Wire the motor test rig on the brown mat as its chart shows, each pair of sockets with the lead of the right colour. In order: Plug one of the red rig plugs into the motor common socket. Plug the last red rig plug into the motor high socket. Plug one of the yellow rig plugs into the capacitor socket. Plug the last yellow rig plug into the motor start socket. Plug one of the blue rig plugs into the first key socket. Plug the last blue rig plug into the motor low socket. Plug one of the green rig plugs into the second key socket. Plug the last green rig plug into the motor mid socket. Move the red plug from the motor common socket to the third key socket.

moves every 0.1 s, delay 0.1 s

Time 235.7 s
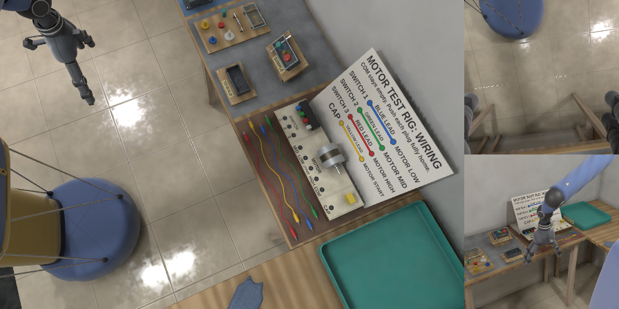C574 R402697366500600500481500598152t500408677i515590678m485590678e426558271

R499499500
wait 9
B501505505
B503517516
B506532529
B507544540
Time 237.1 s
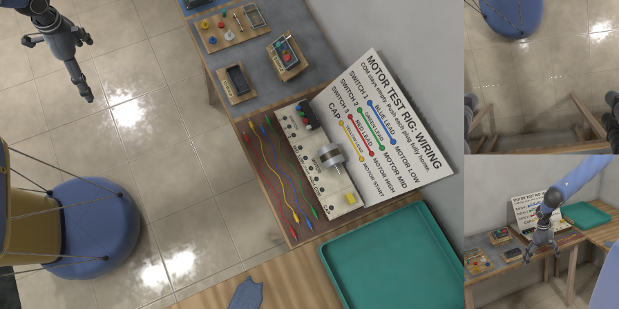C574 R400696370500600501479499598152t500408677i515590678m485590678e426558276

B508552547
B508551547
B507544541
B506531529
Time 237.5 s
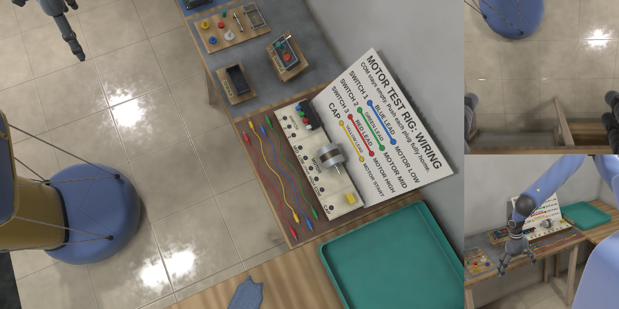C574 R385697405500600500467500594152t500408677i515590678m485590678e423558313

B503515514
hold
hold
hold
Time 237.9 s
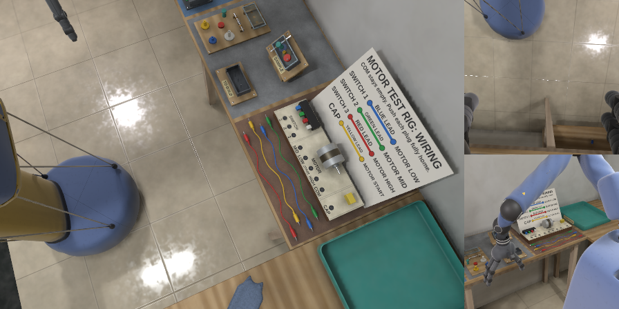C574 R378697415500600500462500592152t500408677i515590678m485590678e422558327

hold
hold
hold
hold
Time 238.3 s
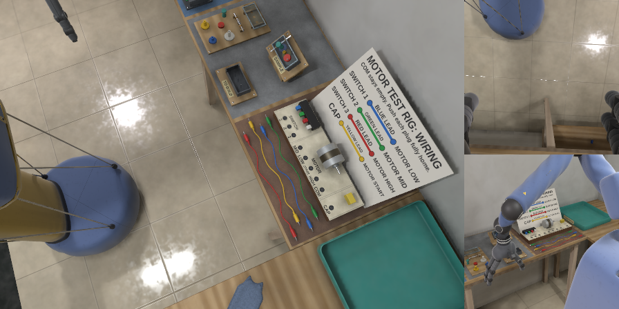C574 R378697416500600500462500592152t500408677i515590678m485590678e421558327

hold
hold
R499500500
Re502500502
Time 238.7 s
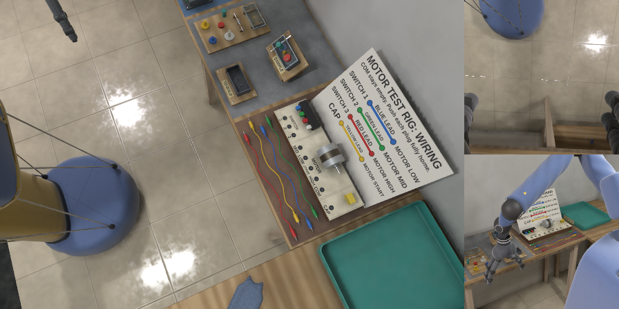C574 R378697416500600500462500592152t500408677i515590678m485590678e421558327

hold
Re503498504
Re504497505
Re504496506
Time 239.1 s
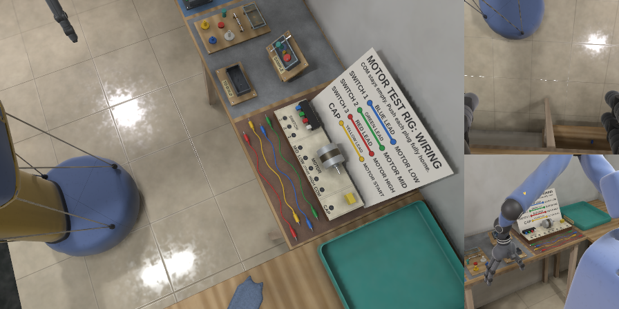C574 R379697416500600500462500592152t500408677i515590678m485590678e422556329

Re504497507
R499500500e504495507
Re504494507
Re504494507
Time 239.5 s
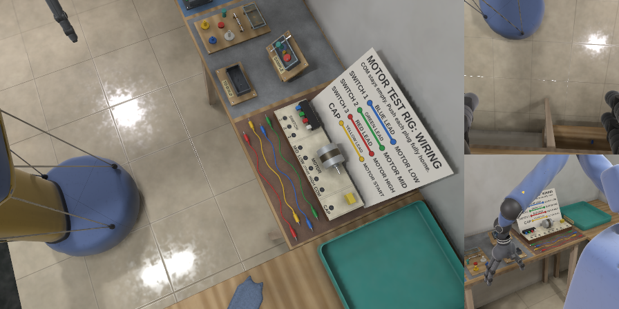C574 R379697416500600500462500592152t500408677i515590678m485590678e423554332

Re505494508
Re505494509
Re505493510
Re505493510
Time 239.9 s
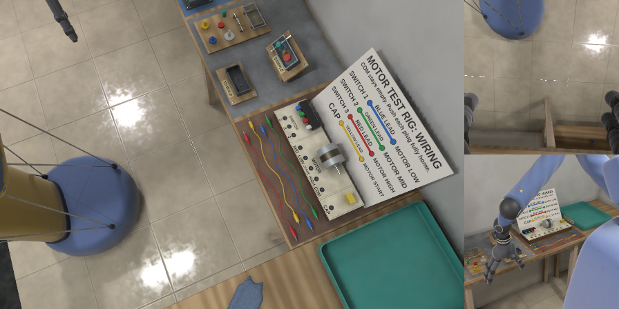C574 R379697416500600500462500592152t500408677i515590678m485590678e425551335

Re505493510
Re504493510
Re504493509
Re504494509
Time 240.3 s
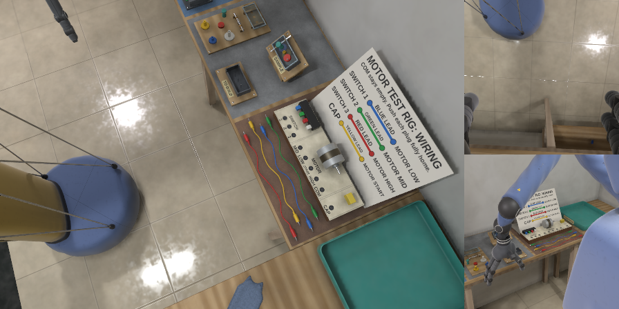C574 R379697416500600500462500592152t500408677i515590678m485590678e426547340

Re504494509
Re504495509
Re504495508
Re504495508
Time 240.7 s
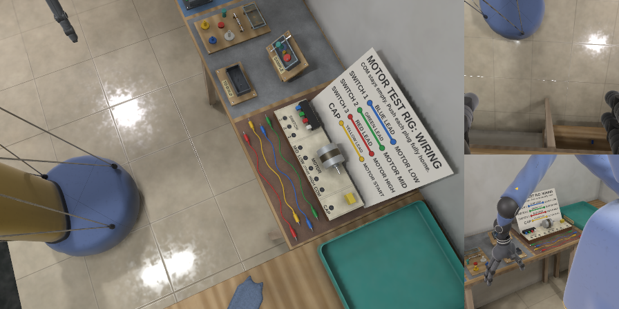C574 R379697416500600500462500592152t500408677i515590678m485590678e427545343

Re504495508
Re503495508
Re503495508
Re503495508
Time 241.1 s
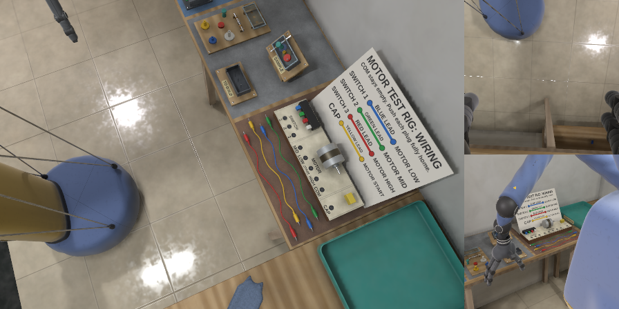C574 R378697416500600500462500592152t500408677i515590678m485590678e428542346

Re503495508
Re502494508
Re502495508
Re503496507
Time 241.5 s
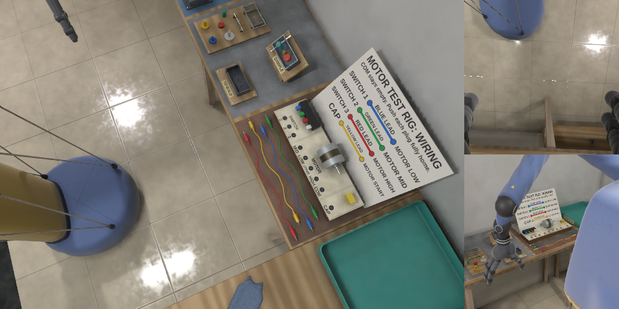C574 R379697416500600500462500592152t500408677i515590678m485590678e429539351

Re503496505
Re502497504
R499498499e502498503
Re502498502
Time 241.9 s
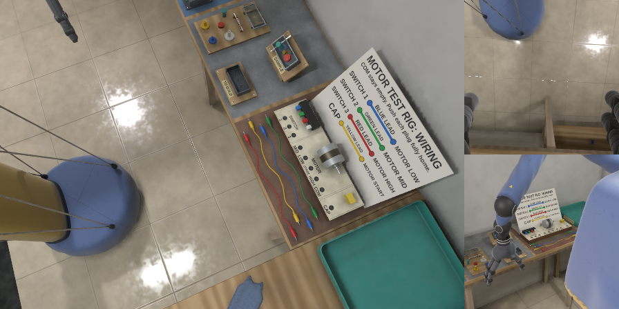C574 R379697416500600500462500592152t500408677i515590678m485590678e429537353

hold
Re501500501
R499498500
hold
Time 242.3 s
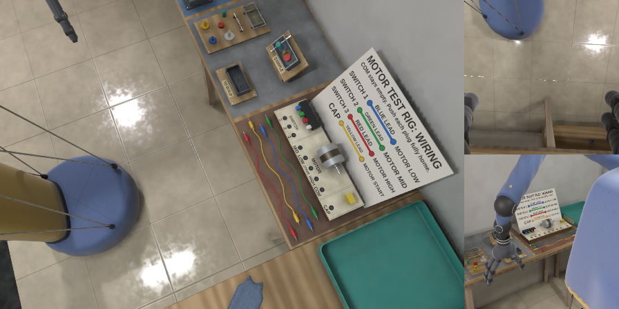C574 R378697416500600500462500592152t500408677i515590678m485590678e429536354

hold
hold
R508501492500501499500t500502500i500498500m500498500e515510492
R518504484501503498500t500511500i500489500m500489500e531521481
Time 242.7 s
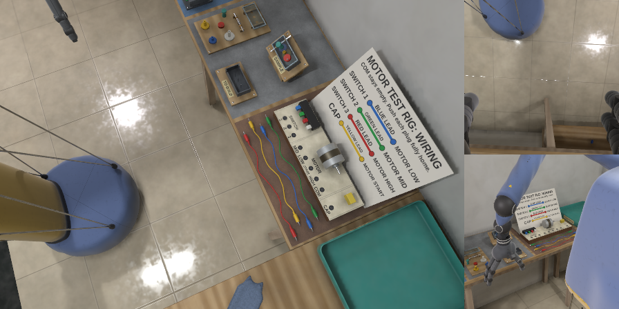C574 R380697415501600500462500593152t500409677i515590678m485590678e431538353

R529506475502505497500t500512500i500488500m500488500e543530469
R537508468502506496500t500510499i500489499m500489499e542525464
R542508465502506496500t500508499i500490499m500490499e532510465
R543508464502506496500t500506500i500489500m500489500e525500466
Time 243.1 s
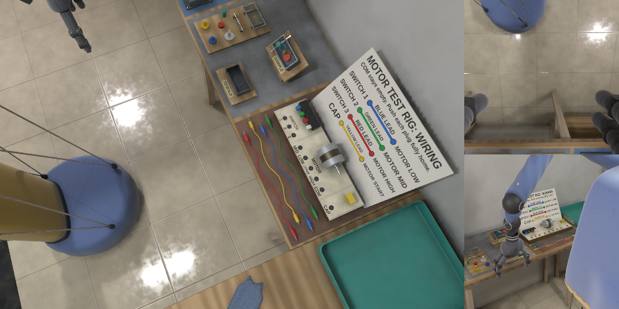C574 R393700404504600502469499595132t500421677i515576678m485576678e444546342

R542509465502507496500t500506500i500488500m500488500e523501466
R540509467502507496500t500506500i500488500m500488500e522502466
R540510467502507495500t500507500i500488500m500488500e521503466
R541510467502506495500t500508500i500488500m500488500e520505466
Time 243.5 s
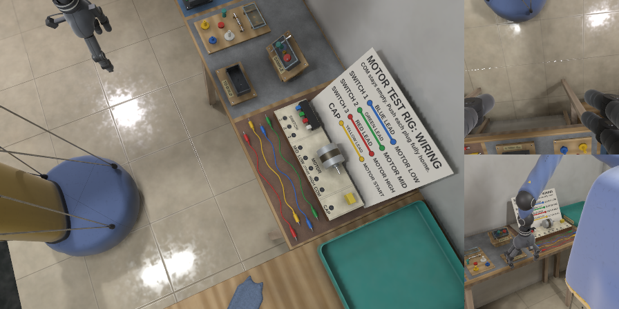C574 R413705387511599506479497598107t500431677i515560678m485560678e457546323

R541510467502506496500t500509500i500488500m500488500e519505465
R541510468502507496500t500509500i500488496m500488496e519504463
R541511466502507496500t500509500i500488491m500488491e519508460
R539511466503506496500t500510500i500487485m500487485e518509459
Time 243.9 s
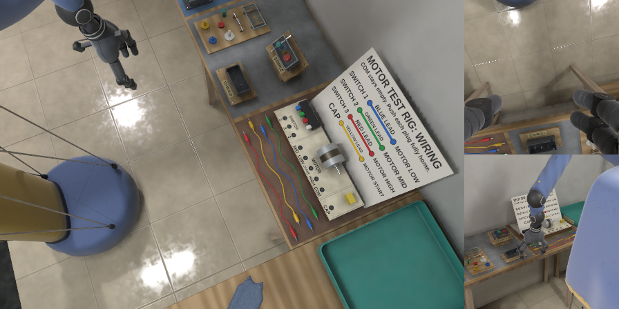C574 R430710374516598507488495599084t500440677i515546676m485546676e463548311

R540510467503506496500t500510500i500488486m500488486e517507457
R542509467503507496500t500511495i500489491m500489491e515508457
R541509468503507496500t500512489i500490497m500490497e514508455
R541508468503506496500t500512484i500489499m500489499e512508455
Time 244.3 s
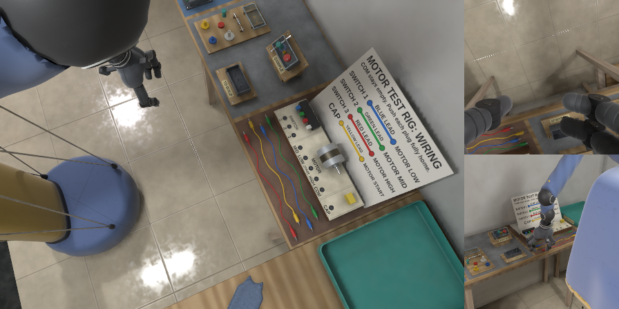C574 R448715360522597510497491600055t500454674i515531661m485531661e469550293

R541508469503506496500t500512487i500495500m500495500e511509453
R542508467503506496500t500509493i500495500m500495500e510509450
R540508467504506496500t500507497i500497500m500497500e508511451
R541508469504507496500t500506499i500497500m500497500e506510453
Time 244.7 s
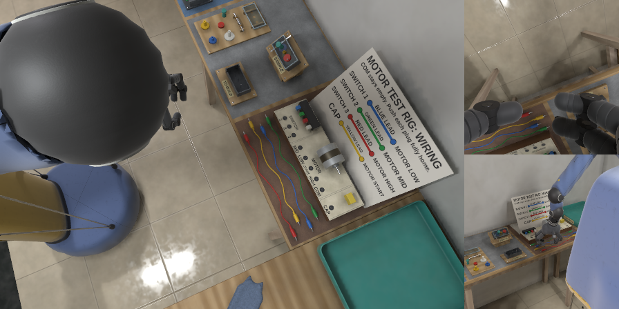C574 R466719345528595512505486599032t500468659i515523660m485523660e474554273

R541508469504507497500t500505500e504512453
R541508469504506496500t500507500e502510454
R540508467504506496500e501513454
R541509466504506496500t500501500i500499500m500499500e500515453
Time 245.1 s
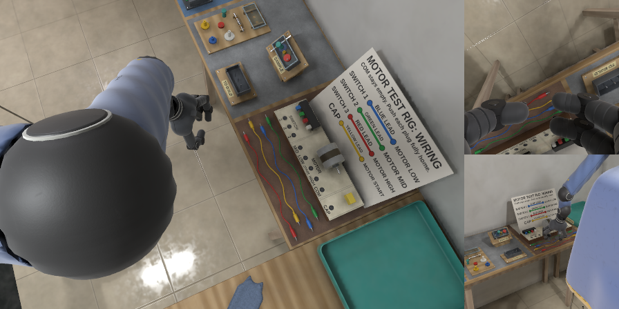C574 R486724330535593515515479597022t500476659i515520660m485520660e475558249

R542509466504506497500t500502499i500497499m500497499
R541509466504506497500t500500499i500499500m500499500
R541508466505506496500t500502500i500501500m500501500
R539507467505506496500e493523452
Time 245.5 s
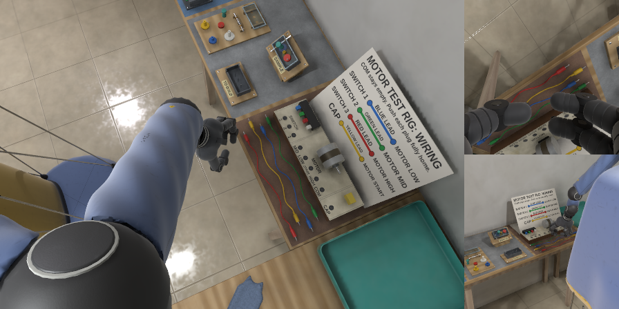C574 R505728315540590517522473594019t500477658i515519660m485519660e473564230

R538508467505505497500i500501500m500501500e489534442
R537508469504505497500e486543439
R532506473504505497500e484540446
R524504480503503497500e488532463
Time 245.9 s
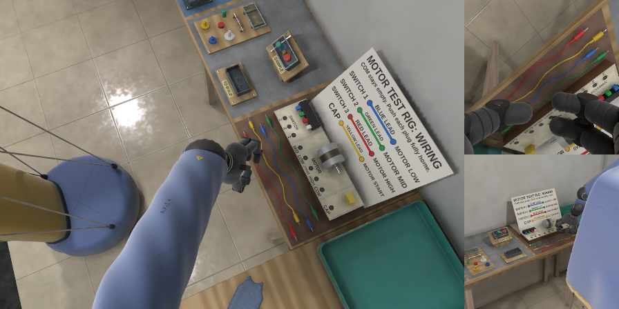C574 R520731302544588518528467590019t500478658i515520660m485520660e469575212

R512502490502502498500e494519481
Re497509492
hold
hold
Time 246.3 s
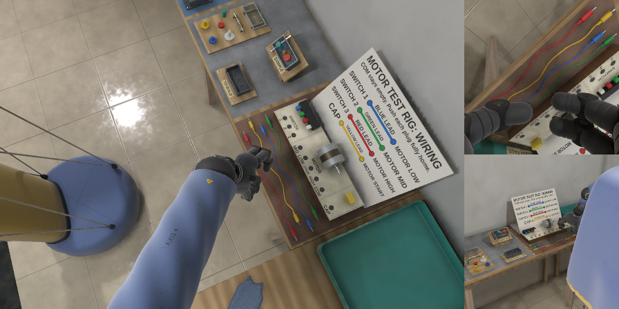C574 R524733298546587519530465589019t500478658i515520660m485520660e466583202

hold
hold
R499498501
R498497502
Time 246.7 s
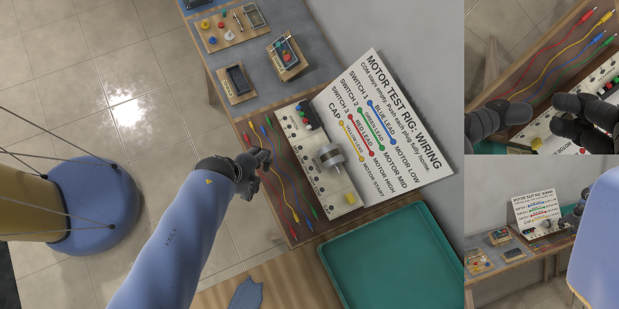C574 R524733298546587519530464589019t500478658i515520660m485520660e466583201

hold
hold
R498498501
hold
R500499498
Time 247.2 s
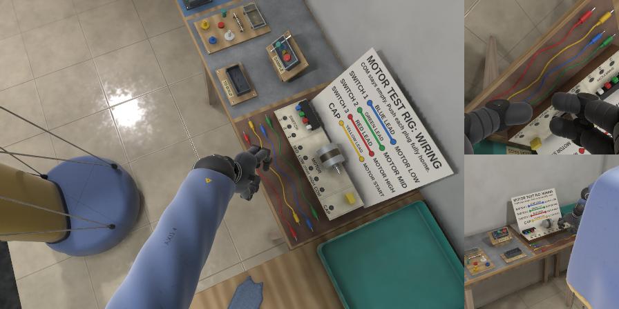C574 R524732299546587519530464589019t500478658i515520660m485520660e466583201

R506504492501503502500e497513491
R513510483502507505500
R521518472504512509500e488537476
R527522464504515510500e485545473
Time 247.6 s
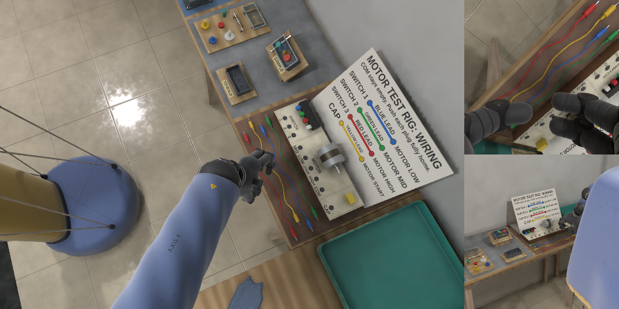C574 R527735295544588518535464587019t500478658i515520660m485520660e465586199

R528525456504517511500e490532484
R530522458504517511500e499518501
R530523459503518511500e502516507
R529523460502517510500e505518513
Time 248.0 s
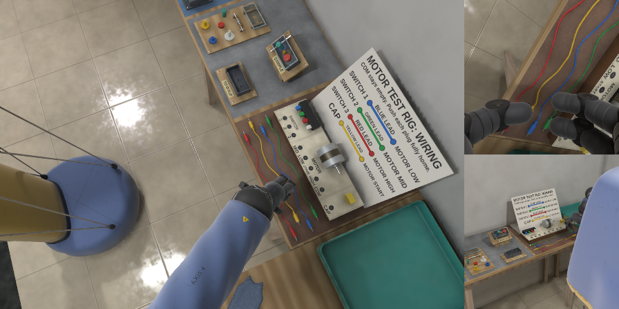C574 R539746278533593515560467573019t500478658i515520660m485520660e461600192

R526526463501516509500
R522526470500513507500
R512526482500508504500
R503520493
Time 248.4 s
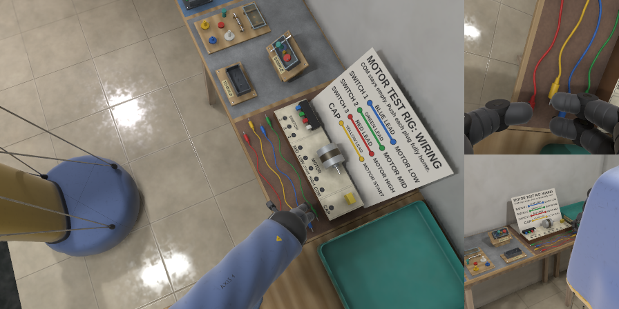C574 R551759260522597511580476555019t500478658i515520660m485520660e463609199

R499510498499501499500
hold
hold
hold
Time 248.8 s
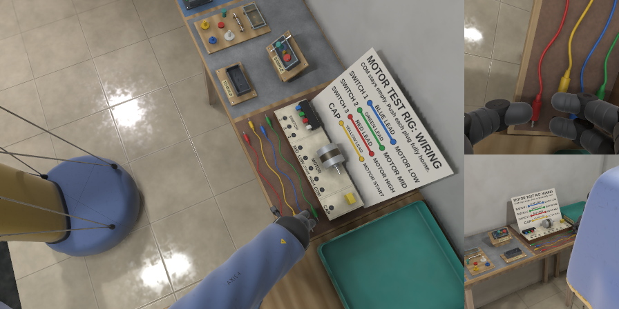C574 R552764259522597510581476553019t500478658i515520660m485520660e463611200

hold
R498503500501501499500
R497507499
R496509498
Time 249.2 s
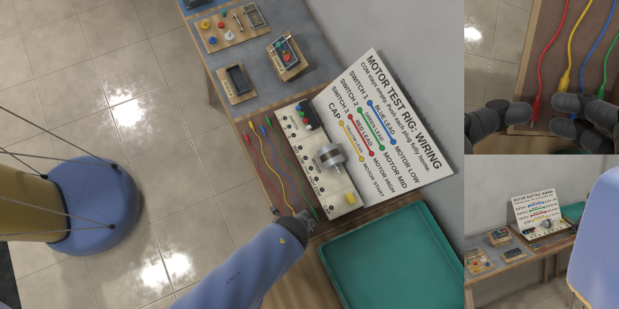C574 R552765259523597510581475553019t500478658i515520660m485520660e462613199

R497508499500500499500e502507507
R498507500
R499504501
R499502500
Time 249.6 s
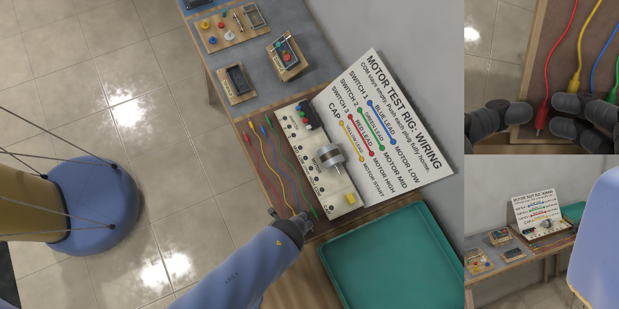C574 R551769259523597510581475552019t500479658i515520660m485520660e463614200

hold
Rt500499502
hold
Rt500502502i500496500m500496500
Rt500503502i500495500m500495500
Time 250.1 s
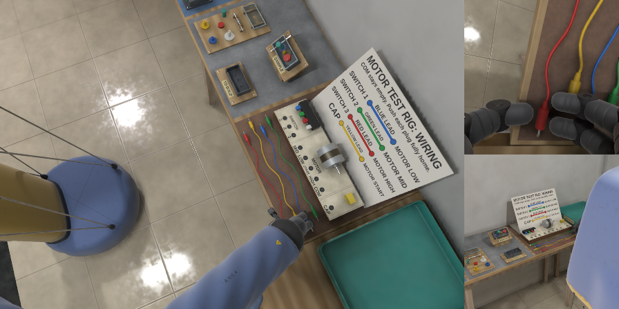C574 R551769259523597510581475552018t500479657i515520660m485520660e463614201

Ri500495500m500495500
Rt500503501i500495500m500495500
Rt500503501i500495500m500495500
Rt500503501i500495500m500495500
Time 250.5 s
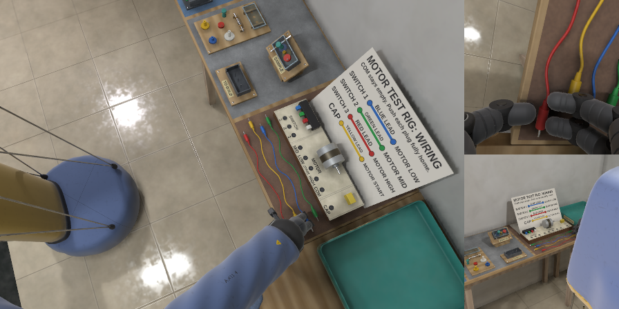C574 R551769258523597510581475553009t500483658i515514660m485514660e463614201

Rt500503501i500495500m500501500
Rt500500501i500495500m500502500
Rt500498500i500495500
Rt500501500i500499499m500498500
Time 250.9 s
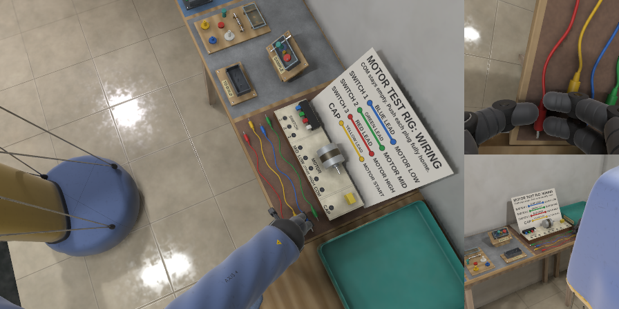C574 R551769259523597510581475553004t500485658i515510660m485513660e463614201

Rt500502499i500499498m500496499
Rt500505499i500498498m500494498
hold
hold
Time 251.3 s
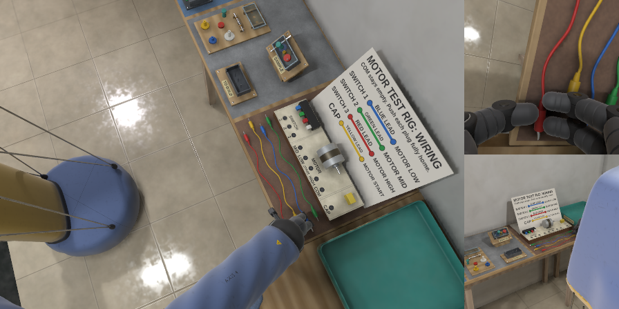C574 R551769259523597510581475553004t500485658i515510660m485513660e463614201

Rt500504498i500496498
hold
hold
hold
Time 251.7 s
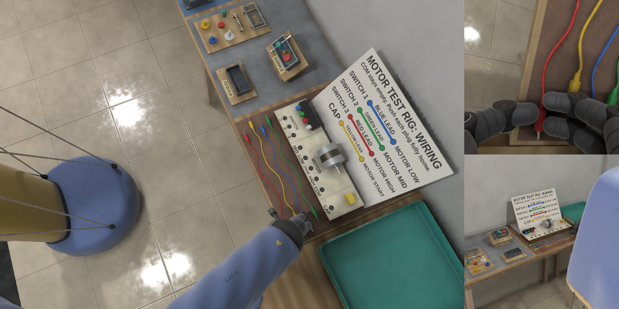C574 R551769259523597510581475552003t500485658i515510660m485512660e463614201

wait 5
R498497500
R498494500
R499490500
R498487501
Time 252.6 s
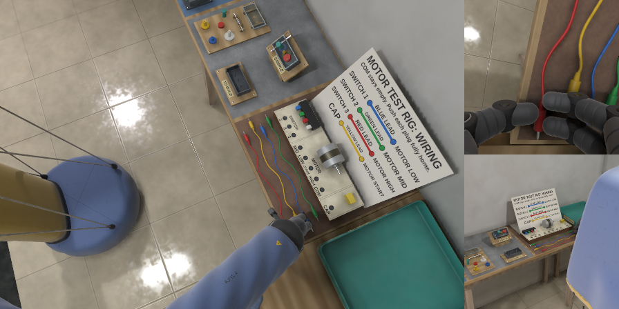C574 R551769258523597510581475552003t500485658i515510660m485512660e463614200

R497485500
R497484499
R497489500
hold
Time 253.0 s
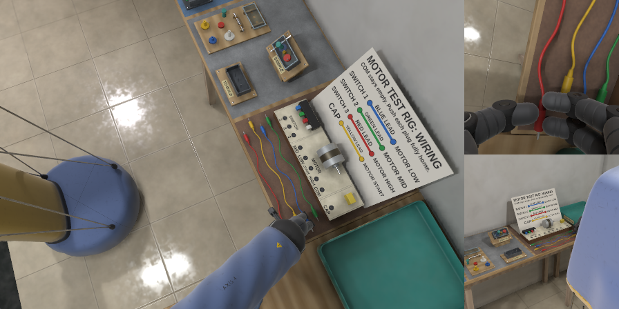C574 R551763258524597511581474552003t500485658i515510660m485512660e461610197

hold
hold
R498495501503506498500t500506497i500495497m500494497
R497492501506513496500t500511494i500491495m500491495
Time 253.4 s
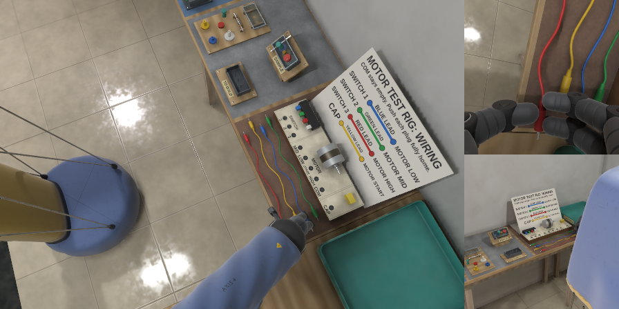C574 R551762259524597511582474552003t500485658i515510660m485512660e461611195

R495489501511522494500t500514491i500488493m500488493e486505476
R494486503516530492500e480508468
R494484504520533490500t500515491m500487493e475511463
R494485505524532489500i500488493e472515463
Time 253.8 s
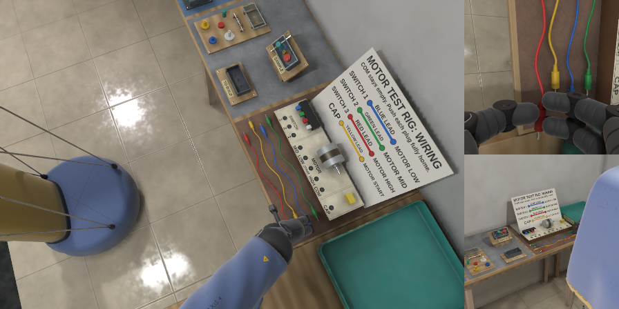C574 R550758260538591516591460514003t500486658i515509660m485512660e452613182

R495488505527530487500e470519465
R494491504530527485500e470523469
R494492504531524484500e472528476
R494492504533521483500e477531485
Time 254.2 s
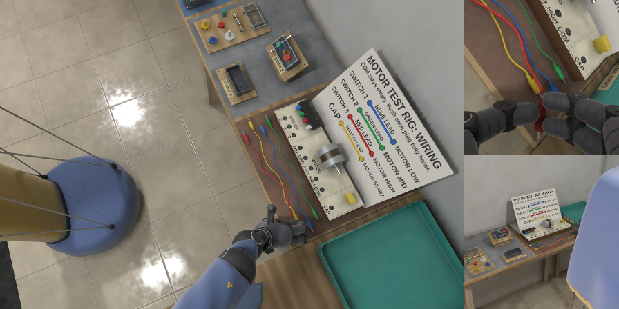C574 R549753262563573527576450459002t500486658i515509660m485512660e440621169

R495493504534518484500
R495494505536516485500
R505493513534512484500
R517492524530508483500e502554534
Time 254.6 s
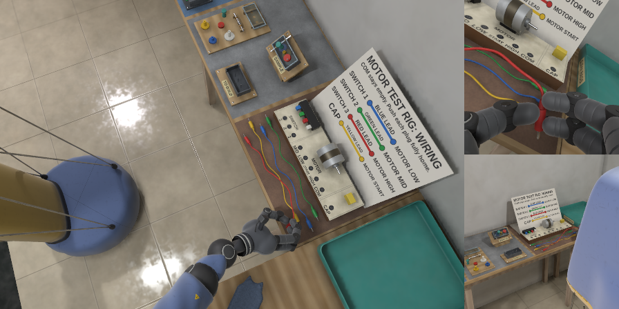C574 R548750264581547535554464424002t500486658i515509660m485512660e435631168

R527491534524505484500e509554547
R532491539518503486500e511550552
R533492539515502487500e509549555
R533492537514501487500e502553556
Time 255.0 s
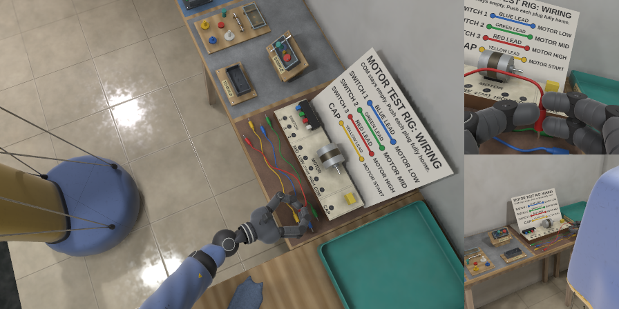C574 R559746276591516539541484410002t500486658i515509660m485512660e438650183

R530499531510501490500e493554552
R525508522506501494500e488549546
R519513514e489539538
R514513509e492530531
